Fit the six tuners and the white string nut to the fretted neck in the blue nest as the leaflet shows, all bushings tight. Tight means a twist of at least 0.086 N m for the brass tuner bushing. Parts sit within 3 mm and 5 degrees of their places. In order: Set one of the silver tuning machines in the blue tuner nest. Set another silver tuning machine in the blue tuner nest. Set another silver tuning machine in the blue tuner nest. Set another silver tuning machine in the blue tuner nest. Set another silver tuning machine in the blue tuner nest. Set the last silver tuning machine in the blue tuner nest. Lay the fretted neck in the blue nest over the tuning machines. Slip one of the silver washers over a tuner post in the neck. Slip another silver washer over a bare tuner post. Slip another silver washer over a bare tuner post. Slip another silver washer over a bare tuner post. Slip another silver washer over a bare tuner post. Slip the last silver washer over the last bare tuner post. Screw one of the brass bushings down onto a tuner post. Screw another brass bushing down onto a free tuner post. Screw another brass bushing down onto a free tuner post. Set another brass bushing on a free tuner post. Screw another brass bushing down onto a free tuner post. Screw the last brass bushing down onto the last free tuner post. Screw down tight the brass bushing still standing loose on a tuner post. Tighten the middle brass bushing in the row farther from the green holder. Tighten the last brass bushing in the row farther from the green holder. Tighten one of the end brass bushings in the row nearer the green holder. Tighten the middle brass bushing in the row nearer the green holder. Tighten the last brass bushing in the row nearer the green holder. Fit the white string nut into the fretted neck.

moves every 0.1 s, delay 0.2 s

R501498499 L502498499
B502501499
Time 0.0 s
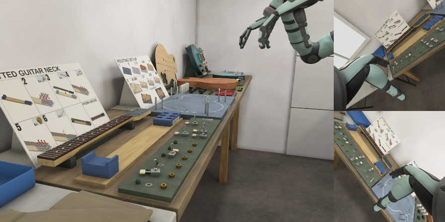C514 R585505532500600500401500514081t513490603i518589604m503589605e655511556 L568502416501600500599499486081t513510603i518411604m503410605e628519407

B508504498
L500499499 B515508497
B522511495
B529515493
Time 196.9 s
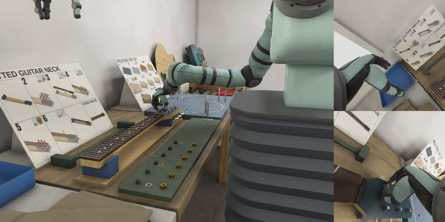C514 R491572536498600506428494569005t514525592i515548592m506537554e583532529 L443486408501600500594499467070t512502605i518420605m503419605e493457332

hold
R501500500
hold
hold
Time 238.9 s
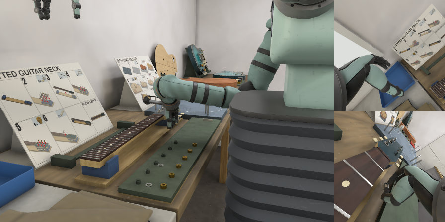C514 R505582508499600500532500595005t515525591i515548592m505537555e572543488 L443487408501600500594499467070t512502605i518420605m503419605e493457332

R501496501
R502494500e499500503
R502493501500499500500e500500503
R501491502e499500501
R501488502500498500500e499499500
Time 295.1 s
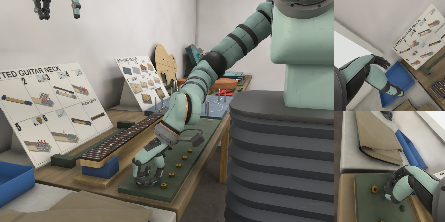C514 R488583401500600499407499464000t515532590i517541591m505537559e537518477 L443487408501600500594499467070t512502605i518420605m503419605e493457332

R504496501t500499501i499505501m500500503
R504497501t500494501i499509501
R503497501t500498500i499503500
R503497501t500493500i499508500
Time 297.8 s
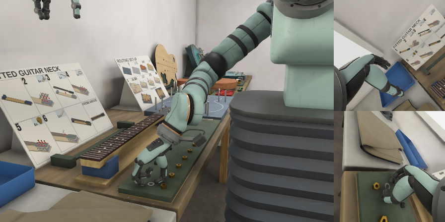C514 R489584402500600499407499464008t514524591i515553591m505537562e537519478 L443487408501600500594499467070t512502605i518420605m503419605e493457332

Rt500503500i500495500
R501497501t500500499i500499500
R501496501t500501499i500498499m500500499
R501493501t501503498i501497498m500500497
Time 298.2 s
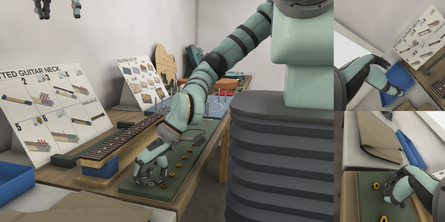C514 R490584402500600499407499464005t514525591i515549592m505537562e537519479 L443487408501600500594499467070t512502605i518420605m503419605e493457332

R501491501
R502490500t501505498i501496498m500500497
R502490500m500500497e495494501
R501489500e493492501
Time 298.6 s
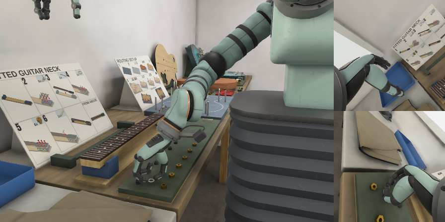C514 R490580402500600499407499464005t515525591i516549592m505537559e537519480 L443487408501600500594499467070t512502605i518420605m503419605e493457332

R501490501m500500497e494492501
R501494501e496495500
hold
Rm500501498
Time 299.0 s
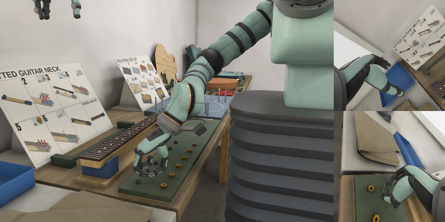C514 R489578402500600499407499464005t515525591i516549592m505537556e534515480 L443486408501600500594499467070t512502605i518420605m503419605e493457332

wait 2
R502498501
R502498503
R503498505
R503498507
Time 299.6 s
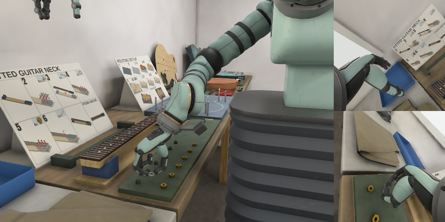C514 R490578402500600499407499464006t515525591i516549592m505538554e534516481 L443487408501600500594499467070t512502605i518420605m503419605e493457332

R504498509
R505498511500501500500
R505498513
R505498516500501500500
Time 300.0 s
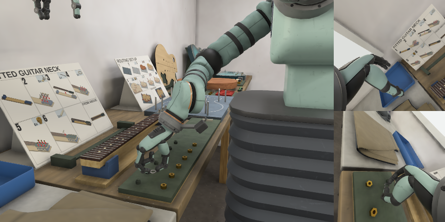C514 R491577406500600499407499464006t515525591i516549592m505538554e535516485 L443487408501600500594499467070t512502605i518420605m503419605e493457332

R506498517
R506499518
R506499518500501500500e501499516
R507498518
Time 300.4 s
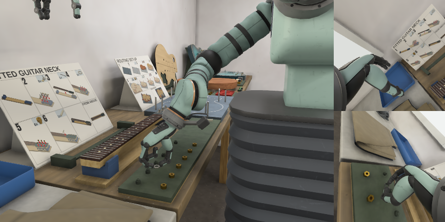C514 R493577413500600499406499465006t515525591i516549592m505538554e536517493 L443487408501600500594499467070t512502605i518420605m503419605e493457332

R507498518501501500500
R506498518
R506498518500501500500
R506498518
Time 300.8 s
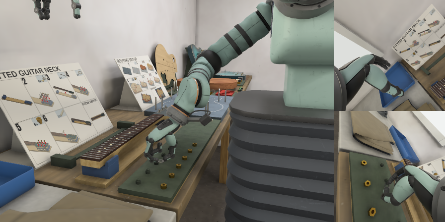C514 R495577421499600500406499466006t515525591i516549592m505538554e537517500 L443487408501600500594499467070t512502605i518420605m503419605e493457332

R506498518
R506498519500501500500e503496517
R506498518
R507498518500501499500
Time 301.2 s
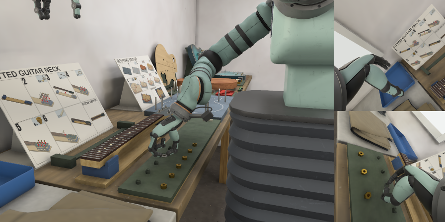C514 R497577429499600499405499468006t515525591i516549592m505538554e539517508 L443487408501600500594499467070t512502605i518420605m503419605e493457332

R507498518
R506498518500501500500
R506498518
R506499518500501500500
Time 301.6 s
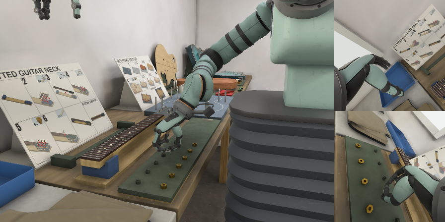C514 R500576437500600499405499469006t515525591i516549592m505538554e542516516 L443487408501600500594499467070t512502605i518420605m503419605e493457332

R506499518
R506498518500501500500e505494515
R506498518e505493515
R506499518501501500500e507494514
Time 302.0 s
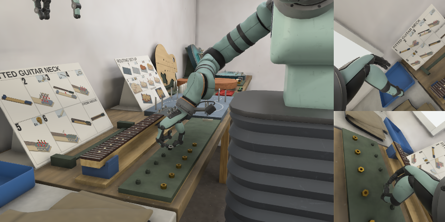C514 R502576445499600499404499470006t515525591i516549592m505538554e546515523 L443487408501600500594499467070t512502605i518420605m503419605e493457332

R506498518
R506498518500501500500
R507498518
R507498519500501500500
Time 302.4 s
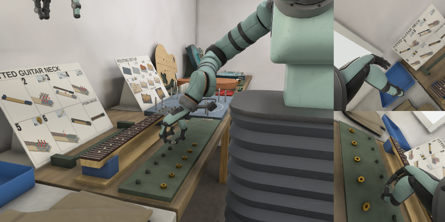C514 R504576453499600499404499472006t515525591i516549592m505538554e549512529 L443487408501600500594499467070t512502605i518420605m503419605e493457332

R506498519
R506498518
R507499517500501500500
R507499517e507492512
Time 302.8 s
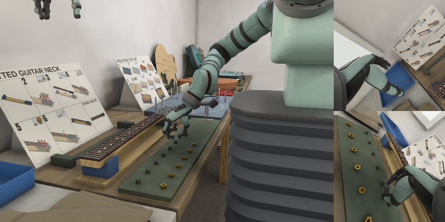C514 R506575461499600499404499473006t515525591i516549592m505538554e554510536 L443487408501600500594499467070t512502605i518420605m503419605e493457332

R506498518500501500500t500504499i501495498
R505498518
R506498516500501500500
R506498515
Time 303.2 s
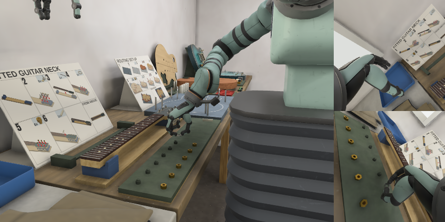C514 R509575469499600499403499474006t515525591i516549592m505538554e559507541 L443486408501600500594499467070t512502605i518420605m503419605e493457332

R505498514
R504499512
R503499509500501500500
R503498507
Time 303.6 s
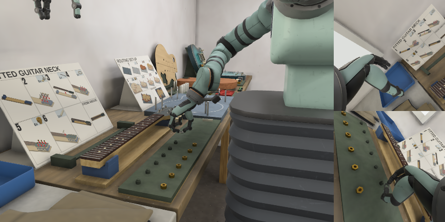C514 R511575475499600499403499475006t515525591i516548592m505538554e563504545 L443486408501600500594499467070t512502605i518420605m503419605e493457332

R503498504
R502499502
R501499501
R501499501
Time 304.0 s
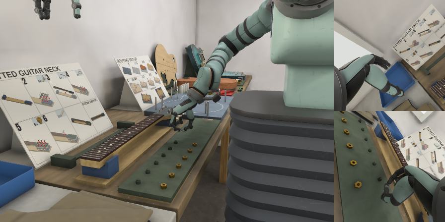C514 R511575478499600499403499475006t515525591i516548592m505538554e564503547 L443486408501600500594499467070t512502605i518420605m503419605e493457332

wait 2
R501498501
R501498502
R502498504
R502497507
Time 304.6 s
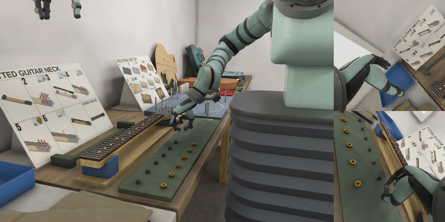C514 R511575478499600499403499475006t515525591i516548592m505538554e565503547 L443486408501600500594499467070t512502605i518420605m503419605e493457332

R502497509500501500500
R503497511
R503496514500501500500e505489507
R503495516
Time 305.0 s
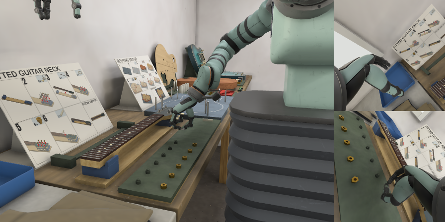C514 R512574482499600499403499476006t515525591i516548592m505538554e567501549 L443486408501600500594499467070t512502605i518420605m503419605e493457332

R504496517500501500500
R504496518
R503495518500501500500
R503495518500502500500
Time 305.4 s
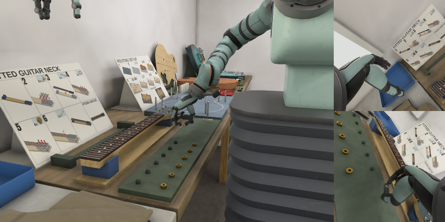C514 R513573490499600499403499477006t515525591i516548592m505538554e571495553 L443486408501600500594499467070t512502605i518420605m503419605e493457332

R504496518
R504496518500501500500
R504495518
R504495519501501500500
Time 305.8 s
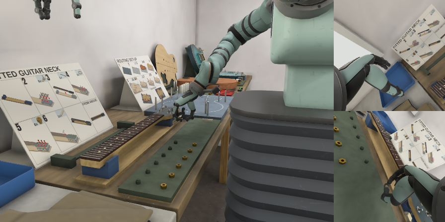C514 R514571498499600499402499480006t515525591i516548592m505538554e576491556 L443486408501600500594499467070t512502605i518420605m503419605e493457332

R504495519501502500500
R503495518e507487504
R503496517500501500500e506487504
R503496517500501500500
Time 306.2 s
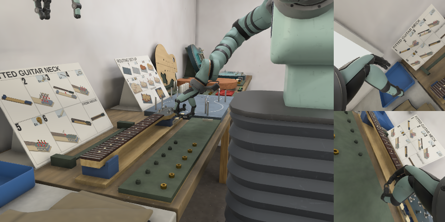C514 R516569507499600500402499482006t515525591i516548592m505538554e581485558 L443486408501600500594499467070t512502605i518420605m503419605e493457332

R503496517
R502495517500501500500
R500496517
R499496516500501500500
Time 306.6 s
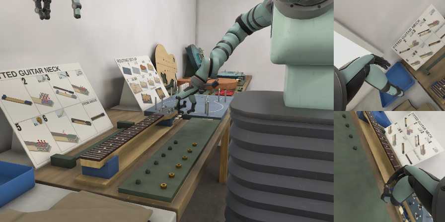C514 R516568514499600499401499483006t515525591i516548592m505538554e584480560 L443486409501600500594499467070t512502605i518420605m503419605e493457332

R498497515
R497498515
R495498515
R494497513t501505498i500496498
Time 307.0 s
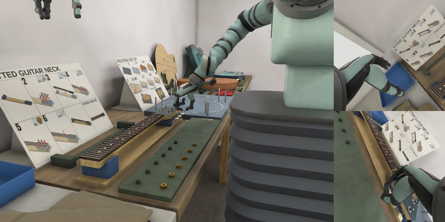C514 R515567522500600499401499484006t515525591i516548592m505538554e586477560 L443486409501600500594499467070t512502605i518420605m503419605e493457332

R493497513
R493498513
R493498513
R493498513
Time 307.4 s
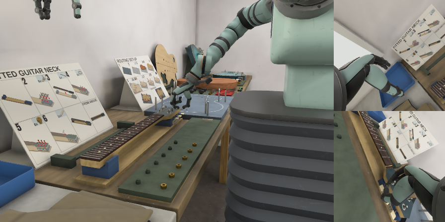C514 R512567528500600499401499484006t515525591i515548592m505538554e584475560 L443486409501600500594499467070t512502605i518420605m503419605e493457332

R494498512
R494498511
R494498511
R494498512
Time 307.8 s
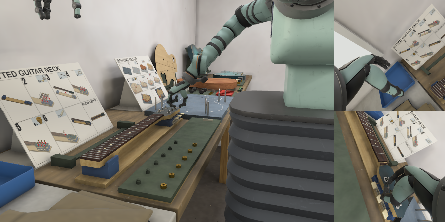C514 R508567534499600499401499484006t515525591i515548592m505538554e582473560 L443486409501600500594499467070t512502605i518420605m503419605e493457332

R494499511
R496499508
R497499506
R498500505
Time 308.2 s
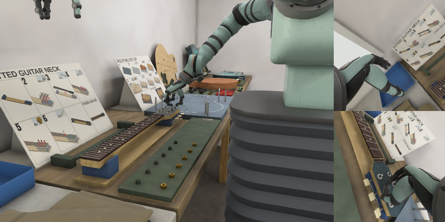C514 R505567538499600499401499484006t515525591i515548592m505538554e579471559 L443486409501600500594499467070t512502605i518420605m503419605e493457332

R499500502
R500499501
R500499501
hold
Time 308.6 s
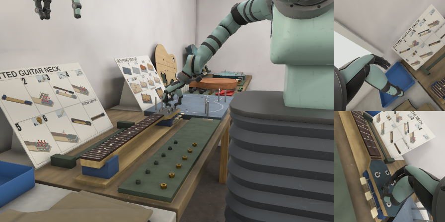C514 R505567540500600499401499484006t515525591i515548592m505538554e578471559 L443486409501600500594499467070t512502605i518420605m503419605e493457332

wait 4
R501499498
hold
hold
hold
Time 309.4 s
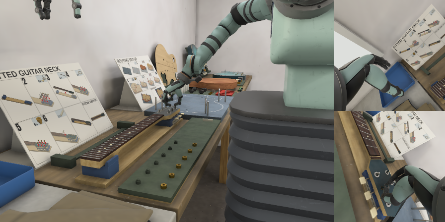C514 R504568540500600499401499484006t515525591i515548592m505538554e578471559 L443486409501600500594499467070t512502605i518420605m503419605e493457332

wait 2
R500499500
hold
R500500500
R501502499
R501503499
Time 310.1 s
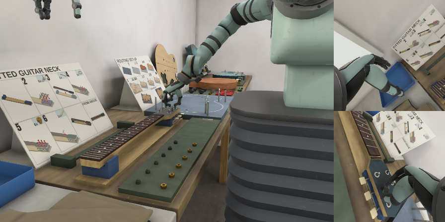C514 R504568540499600499401499484006t515525591i515548592m505538554e577471559 L443486409501600500594499467070t512502605i518420605m503419605e493457332

R501503499
R501503499
R501504500
R501504500
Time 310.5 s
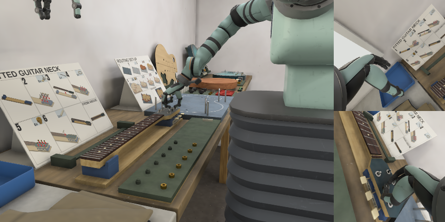C514 R504570540500600499401499484006t515525591i515548592m505538554e577473559 L443486409501600500594499467070t512502605i518420605m503419605e493457332

R501502499
R501501499
hold
hold
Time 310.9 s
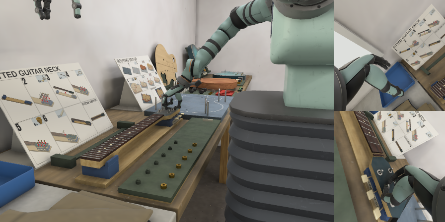C514 R504572540500600499401499484006t515525591i515548592m505538554e577475559 L443486409501600500594499467070t512502605i518420605m503419605e493457332

hold
R501499499
hold
R500500499
hold
R501499499
hold
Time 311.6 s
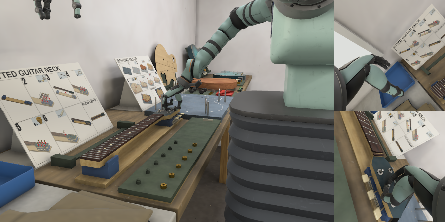C514 R504572540500600499401499484006t515525591i515548592m505538554e577476559 L443486409501600500594499467070t512502605i518420605m503419605e493457332

hold
Rt499504498i500497499
Rt500501499i500499499
Rt500499500i500501500
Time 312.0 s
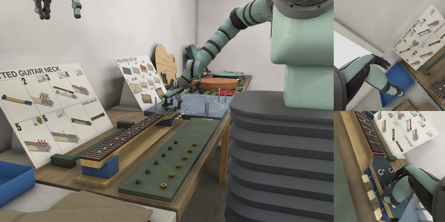C514 R504572540500600499401499484006t515525591i515548592m505538554e577476559 L443486409501600500594499467070t512502605i518420605m503419605e493457332

Rt500498500i500501500
Rt500497500i500502500
Rt499495500i499508500m500499503
Rt499498500m500500505
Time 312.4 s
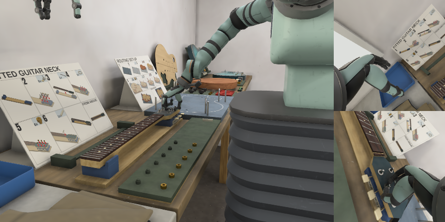C514 R504573540500600499401499484007t515524591i515549592m505538554e577476559 L443486409501600500594499467070t512502605i518420605m503419605e493457332

Rm500500505
Rt500501500m500500505
Rm500499504
hold
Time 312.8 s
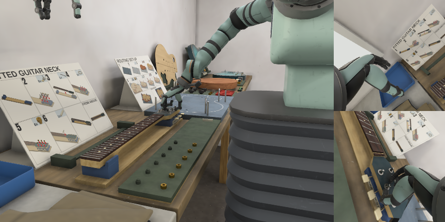C514 R504573540500600499401499484014t514521591i514557592m505537559e577476559 L443486409501600500594499467070t512502605i518420605m503419605e493457332

hold
R501498499
R501496499
R501493499
